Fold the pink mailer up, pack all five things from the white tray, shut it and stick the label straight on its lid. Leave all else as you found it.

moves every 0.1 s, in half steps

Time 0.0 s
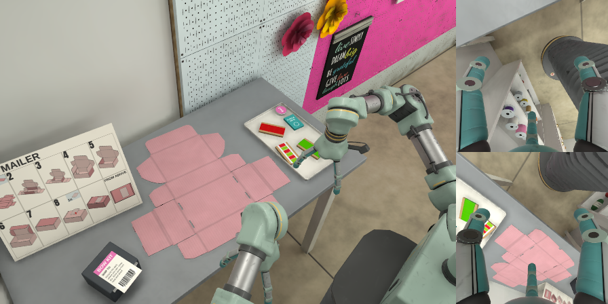C550 R578729427500600500434500425142t500418647i571541647m429541647e636691460 L523730347500600500566500575142t500582647i571459647m429459647e504692283

R502498499 L502498499
E509502
E533507
E566514
E599521
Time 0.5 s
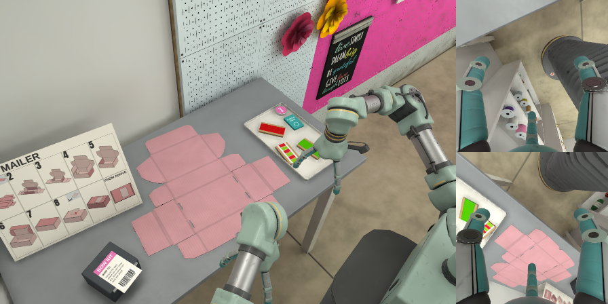C550 R578729427500600500434500425142t500418647i571541647m429541647e636691460 L523730347500600500566500575142t500582647i571459647m429459647e504692283

E622527
E631529
E625527
E604522
E570515
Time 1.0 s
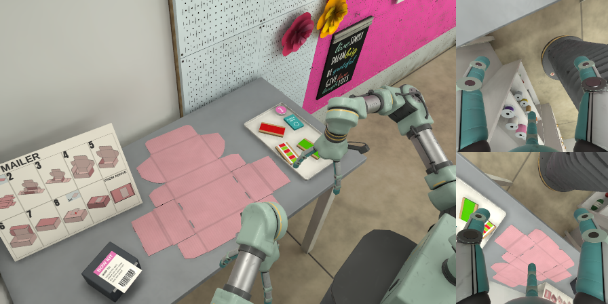C550 R578729427500600500434500425142t500418647i571541647m429541647e636691460 L523730347500600500566500575142t500582647i571459647m429459647e504692283

hold
hold
hold
hold
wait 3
R503494499 L503494499
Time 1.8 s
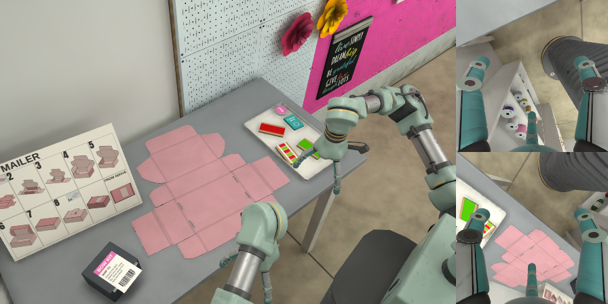C550 R578729427500600500434500425142t500418647i571541647m429541647e636691460 L523730347500600500566500575142t500582647i571459647m429459647e504692283

R503484499e498488499 L503484499e500486504
R503468499e498472499 L503468499e498472504
R503452499e498456499 L503452499e500454504
R503438499e498444499 L503436499e500444504
R503432499e499438497 L503432499e500438504
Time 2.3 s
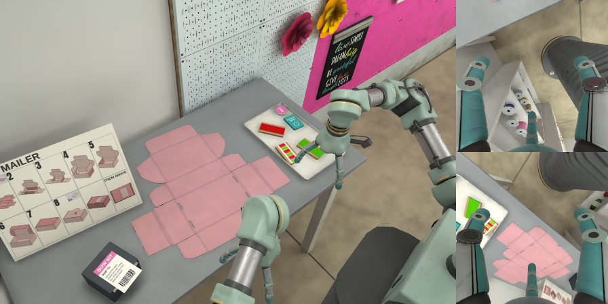C550 R578723427500600500434500425142t500418647i571541647m429541647e636685460 L523724347500600500566500575142t500582647i571459647m429459647e504686283

R503434499e498438499 L503434499e500438504
R503436499e498440499 L503436499e500438504
R503438499e498442499 L503438499e500440504
R503440499e498444499 L503440499e500442504
R503442499e498446499 L504442500e500444504
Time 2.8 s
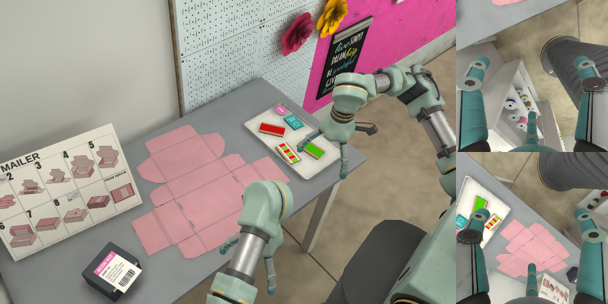C550 R578709427500600500434500425142t500418647i571541647m429541647e636672460 L523710347500600500566500575142t500582647i571459647m429459647e505674283

R503444499e498448499 L504444500e498446504
R503444499e497448501 L503442499e498446504
R503442499e497446501 L503442499e498444504
R503440499e497444501 L503440499e498444504
R503444499e499446502 L503444499e498446504
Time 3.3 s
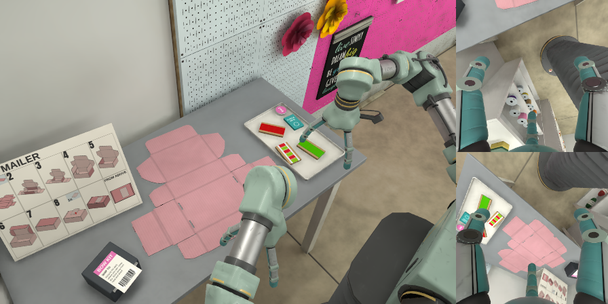C550 R578698427500600500434500425142t500418647i571541647m429541647e636661460 L523699347500600500566500575142t500582647i571459647m429459647e505663283

R503456499e498454504 L503454499e496454503
R503472499
hold
R503494499 L503494499
hold
hold
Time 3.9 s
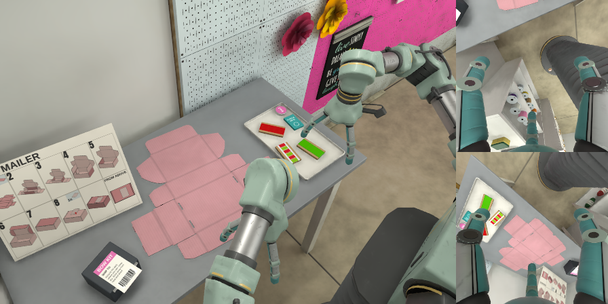C550 R578694427500600500434500425142t500418647i571541647m429541647e636656460 L523695347500600500566500575142t500582647i571459647m429459647e504657283

B501501499
B507507495
B516516488
B526525481
B534532475
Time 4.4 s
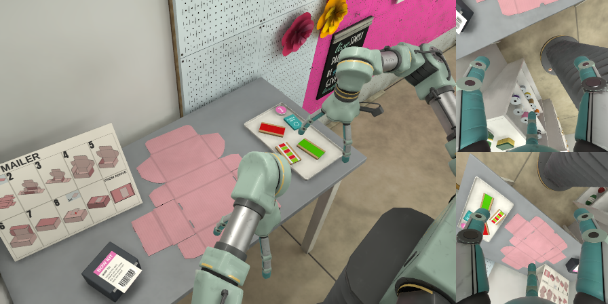C550 R574693429499600500432499427142t500418647i571541647m429541647e631655459 L517694351499600500568500573142t500582647i571459647m429459647e494657287

B540537471
B544541468
B546543467
B545542467
B542539469
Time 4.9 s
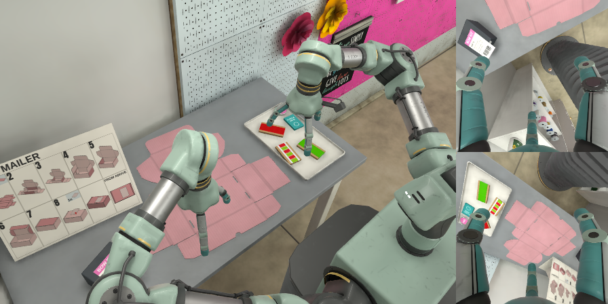C550 R554694434500600500424500435142t500418647i571541647m429541647e615655459 L488695363500600500576500565142t500582647i571459647m429459647e458657304

B537535472
B531530477
B522522483
B513513490
hold
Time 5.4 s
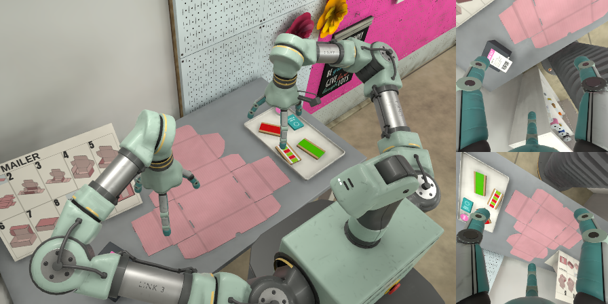C550 R539694441501600500419500442142t500418647i571541647m429541647e606655459 L468695375501600500581500558142t500582647i571459647m429459647e436657317

hold
hold
hold
hold
hold
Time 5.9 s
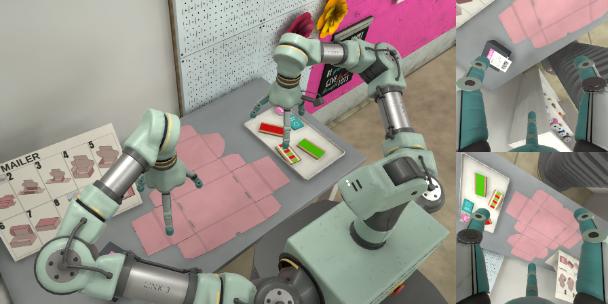C550 R541693440500600500419500442142t500418647i571541647m429541647e605655459 L470694375500600500581500558142t500582647i571459647m429459647e436657317

hold
hold
hold
hold
hold
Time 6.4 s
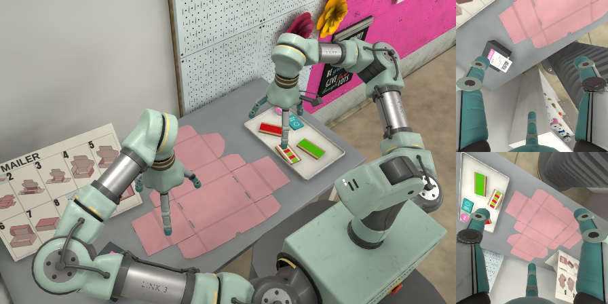C550 R541693440500600500419500442142t500418647i571541647m429541647e605655459 L469695375500600500581500558142t500582647i571459647m429459647e436657317

hold
hold
E489502
E464505
E431510
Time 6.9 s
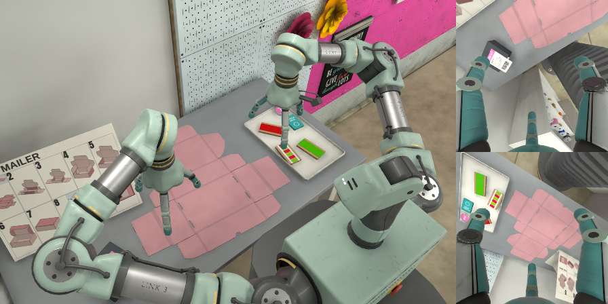C550 R540693441500600500419500442142t500418647i571541647m429541647e605655459 L469695375500600500581500558142t500582647i571459647m429459647e436657317

E399515
E374519
E359521
E355521
E364520
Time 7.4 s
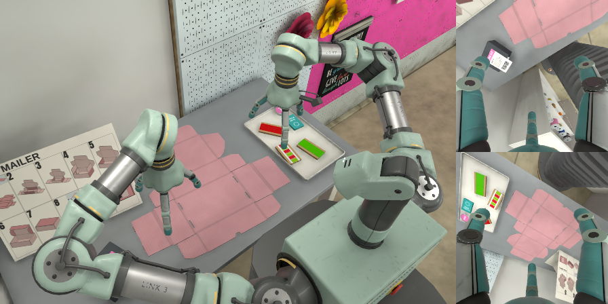C550 R541693441500600500419500442142t500418647i571541647m429541647e605655459 L469695375500600500581500558142t500582647i571459647m429459647e436657317

E384517
E415512
E450507
hold
hold
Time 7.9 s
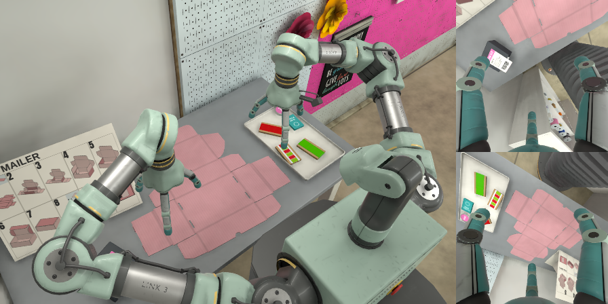C550 R541693440500600500419500442142t500418647i571541647m429541647e605655459 L469695375500600500581500558142t500582647i571459647m429459647e436657317

hold
hold
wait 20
R494504498492492507500t500505500i496498500m504498500 L511504506505502494500t500495500i496503500m505503500
R484512495483482515500t500512500i490494500m510494500 L520510516511502483500t500488500i489506500m511506500
R471522495472472526500i490494500m510494500 L536516529516502470500t500488500i490506500m510506500
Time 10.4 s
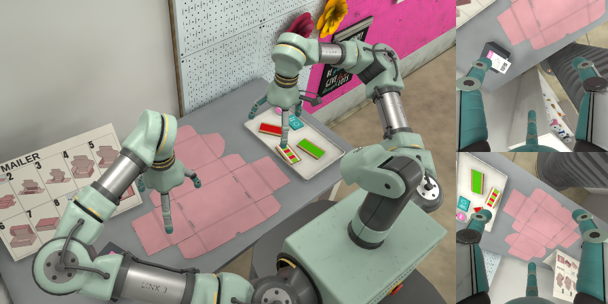C550 R539694440497600497421496439137t500424647i566538647m434538647e605657460 L470695376503600502582496558136t500576647i566462647m434462647e436659317

R461528492463466534500t500509499i491495499m509495499 L550518540520500459500t500490500i490505500m509505500
R452524493458468543500t500506500i491495500m509495500 L561516546523498452500t500494500i491505500m509506500
R447518493456470552500t500505500i490495500m510495500 L567510548525494446500t500495500i490506500m510506500
R443508495457478558500t500506500i490494500m510494500 L569498548526490442500t500495500i491506500m510505500
R439498500459484562500t500507500i490494500m510494500 L567488548525484436500t500494500i490506500m510505500
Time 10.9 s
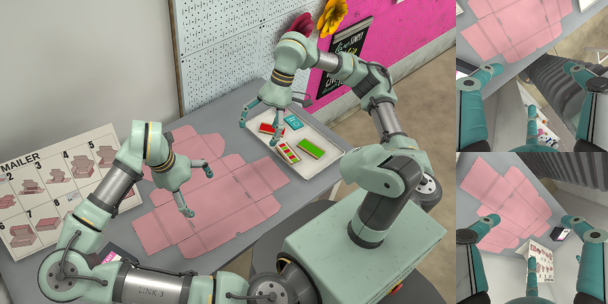C550 R529698438474591467442458430105t500436647i551530647m449530647e607676463 L482698385533593517574463556105t500564647i551471647m449471647e433673319

R438486510460494566500t500508500i490494500m510494500 L561476551525480433500t500493500i490506500m510506500
R437476524464502568500t500508500i490494500m510494500 L553468555524474432500t500492500i490505500m510506500
R441468542466512568500t500508500i490494496m510494496 L544458558522470431500t500491500i490506496m510506496
R444464558469520568500t500508500i490494492m510494492 L532448559519464428500t500491499i490506491m510506491
R452462579472530567500t500509500i489494488m511494488 L515438561517460427500t500491500i489506488m511506488
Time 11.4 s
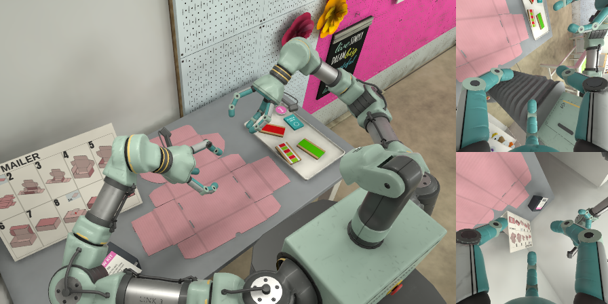C550 R516694442442564450466425443077t500447647i537521645m463521645e610696463 L492693396563569536543430557076t500553647i537479645m463479645e433690319

R461462600475538564500t500511497i496498494m504498494 L500432564516456426500t500490497i496502494m504502494
R476464624477548561500t500512492i497498494m503498494 L480430563514452424500t500488492i496502494m503502494
R488470644481556556500t500512489i498499496m502499496 L463430563511450425500t500488489m502501496
R505480660486564550500t500510491i499499499m501499499e520582472 L441436561508446422500t500490491i499501499m501501499
R520492667488568544500t500508498i493496496m507496496e521576471 L427442559506446425500t500492498i493504496m507504496
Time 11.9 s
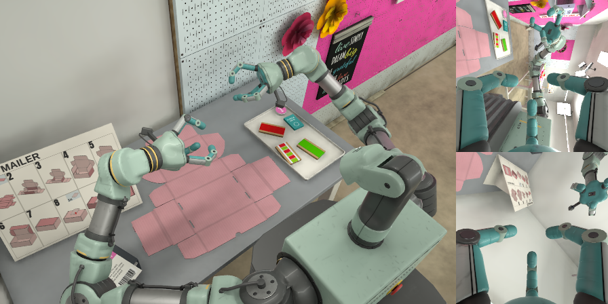C550 R509686468408522468490407464050t500466636i528516633m472516633e614713459 L489677411571525566479418553050t500534636i528484634m472484633e435703316

R530504655490564535500t500497503i499500499m501500499 L422454550505450433500t500503503i499500499m501500499
R533512631493556525500t500499500i500500499m500500499 L428466539502458446500t500501500i500500499m500500499
R527510588496538515500t500501496i500500499m500500499 L450478524501472463500t500499497i500500499m500500499
Rt500502494i501501500m499501500 L474488510501484480500t500497495i502499501m498499501
Rt500501497 L490494503
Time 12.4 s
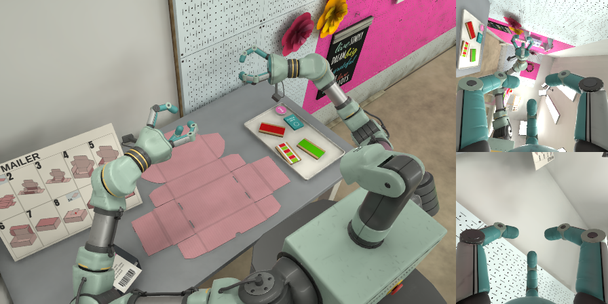C550 R513687492400505500495404471045t500468634i526515632m474515632e618722455 L476671419556502583440432542045t500532635i526485632m474485632e437710313

Lt500500498
Ri501500501m499500501 Li501500500
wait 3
R502496497 L504496498
R502496494 L505496497
hold
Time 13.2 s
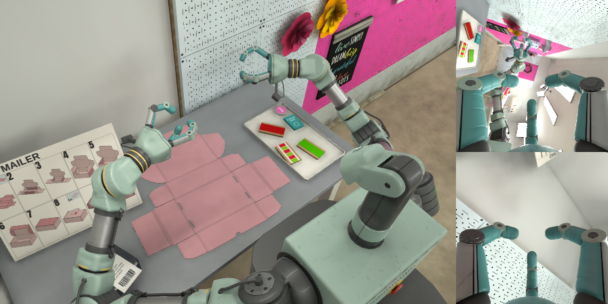C550 R513687493400505501495404471047t500468633i527516633m473516633e619722454 L475670419555501583439432541047t500532633i528484633m473484633e437710313

hold
R502496497 L502496497
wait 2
L501496498
L500492500503498500500
L499486502506496499500
L496476505511494499500e498494503
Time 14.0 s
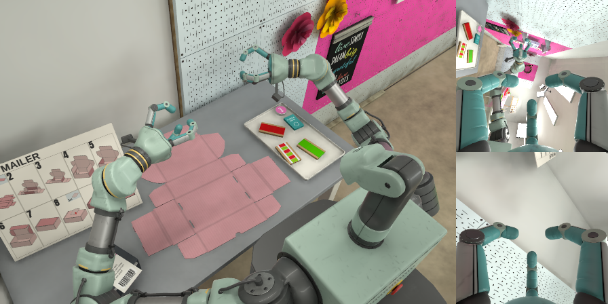C550 R514687493400505501495404471047t500468633i527516633m473516633e619722454 L475669419554500584439432540047t500532633i528484633m473484633e437710313

L494466508515492497500e496486502
L490454510521490493500e494480498
L484444510525488492500e494478498
L480436509530484491500e494478498
L471428508534480489500e492472494
